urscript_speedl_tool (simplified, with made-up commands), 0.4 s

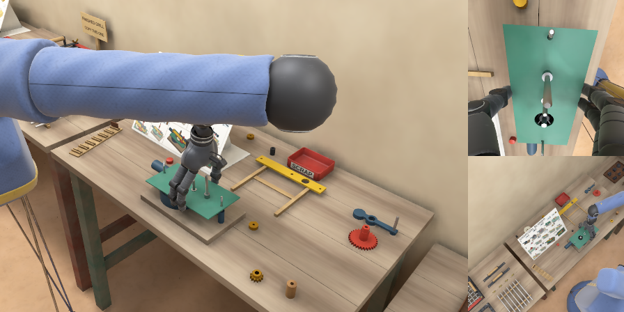R -74 811 1022, -7 99 7, -67 0 -74, 121, tips 0 -73 177, 15 71 178, -15 71 179. Base. Camera 889, 2 56 83, 100 -4 0

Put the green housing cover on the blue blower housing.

speedl(in_tool([0.002, -0.001, 0.017, 0.00, 0.00, 0.00]), a=5)
rq_move(77)
set_thumb([0.000, 0.000, 0.000])
set_index([0.000, 0.000, 0.000])
set_middle([0.000, 0.000, 0.000])
set_base([0.000, 0.000, 0.000])
